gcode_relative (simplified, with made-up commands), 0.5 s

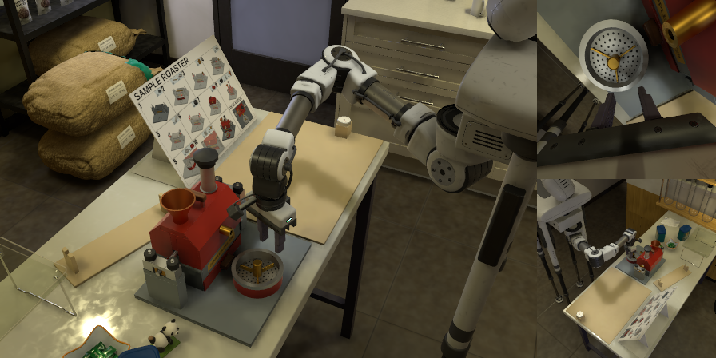R 540 267 91, 0 -4 -100, 97 -23 1, 39. Base. Camera 73 991 947, 43 -66 -62, -84 -55 0

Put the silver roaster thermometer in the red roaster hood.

G91 G1 X0.0 Y-136.8 Z9.8 A-5.9 B1.5 C-15.8 S56.9
